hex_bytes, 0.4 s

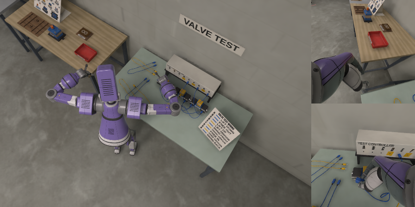R 82 1965 1121, -46 87 16, 73 27 63, 1, tips 16 35 124, 16 58 125, 7 45 63, -10 43 56. L -563 1954 1172, 57 79 24, 78 -42 -47, 13, tips 15 -27 124, 15 -67 125, 7 -43 74, -10 -40 66. Base. Camera 2198, 2 91 41, 100 -2 0

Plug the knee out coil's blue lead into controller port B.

839A357885419AED5BFF1800800800800800800800800800800800800800800800800800800DC0800800800800800800800800800800800800800800800
